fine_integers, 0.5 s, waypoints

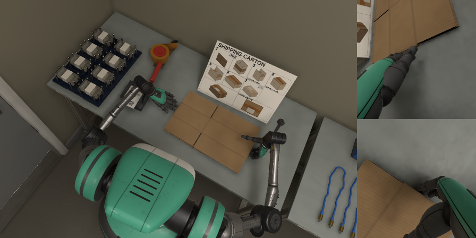R 535 -288 873, 7 70 -71, -7 -71 -71, 96, tips 15 -12 123, 21 106 124, 4 106 125, -13 107 122, -28 104 102. L 533 229 827, 6 20 -98, -32 93 17, 28, tips 56 -104 75, 26 -140 101, 4 -153 102, -18 -145 98, -39 -123 85. Base. Camera -67 -82 2122, 41 12 -91, 44 -90 8
53510,-28788,87308,-23565,1190,-431,9600,1495,-1195,12309,2111,10564,12424,400,10568,12526,-1255,10668,12163,-2815,10435,10223,53283,22923,82749,-4847,29997,2895,2823,5594,-10353,7493,2615,-14035,10090,383,-15316,10215,-1791,-14467,9751,-3947,-12320,8496,0,0,0

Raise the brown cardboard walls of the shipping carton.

53565,-28051,87276,-23575,1013,-472,9600,1493,-1193,12310,2112,10562,12425,394,10620,12531,-1256,10666,12164,-2816,10434,10224,53292,22911,82737,-4913,29978,2874,2785,5598,-10356,7485,2688,-14302,9734,387,-15322,10209,-1719,-14439,9747,-3979,-12316,8541,-1,1,0
